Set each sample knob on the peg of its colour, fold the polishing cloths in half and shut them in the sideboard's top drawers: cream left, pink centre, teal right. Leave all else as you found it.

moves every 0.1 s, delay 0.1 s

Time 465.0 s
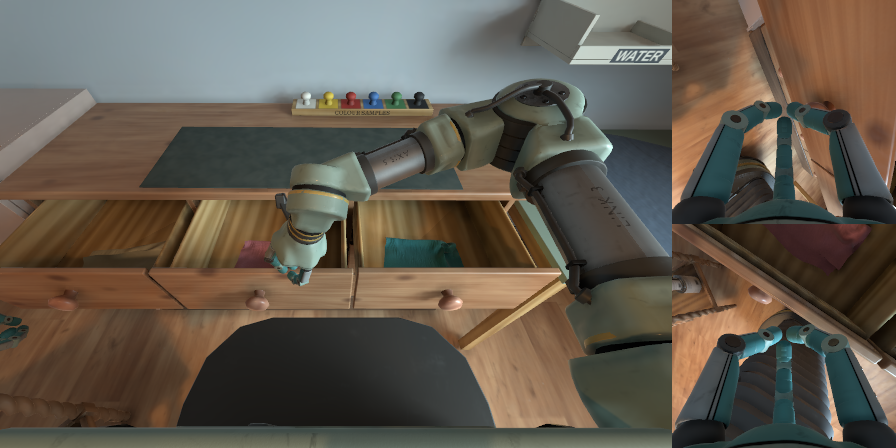C550 R475618318470595506595530500007t500489646i510506646m490505646e560545329 L319650301491580560482440578007t500512647i510495647m490495647e357566214 E500550

L506508514496501507500e491479536
L504508511500500508500e494483529
L502508507505499508500e495487526
L501506503508498508500e496492520
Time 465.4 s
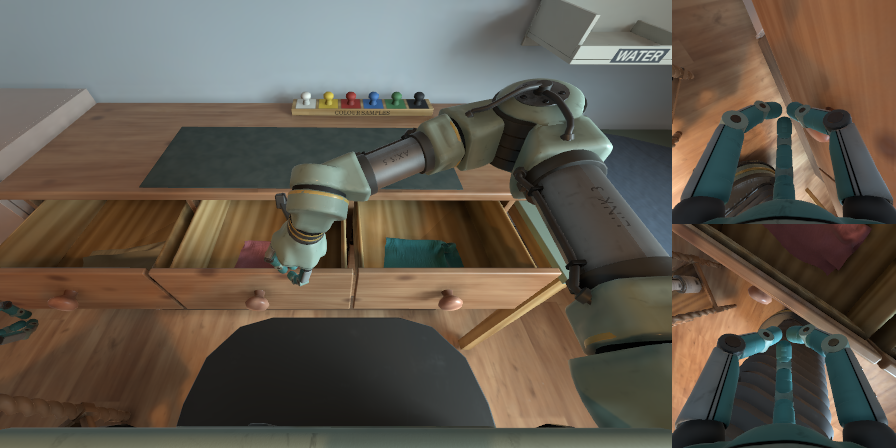C550 R475618318470595506595530500007t500489646i510506646m490505646e560545328 L320652305485582555488443581007t500512647i510495647m490495647e354558224 E500550

L501505500510498508500e497494517
L503503499511498507500e498496515
L507503498512499505500
Re499500499 L511503497512500503500e499500515
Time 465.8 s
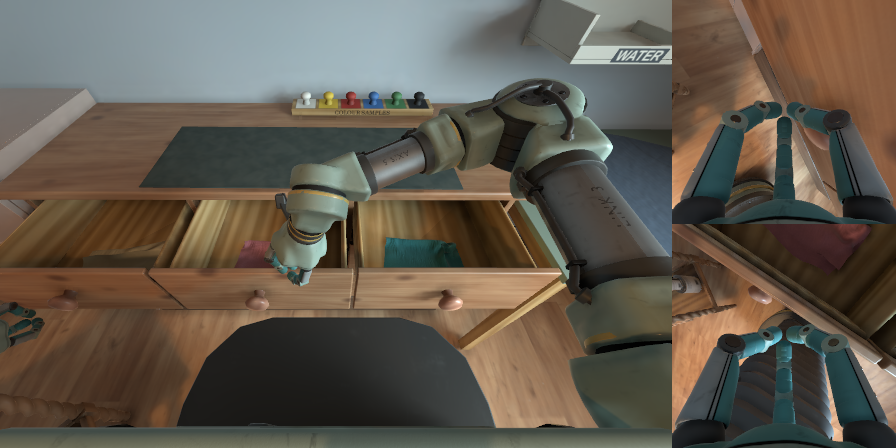C550 R475618318470595506595530500007t500489646i510506646m490505646e560545329 L320654306477575562491435575007t500512647i510495647m490495647e353555230 E500550

L514503495512501502500e498502515
L516503494512502501500e499502515
L517502493511502500500e499504511
L517502492510502499500e499505510
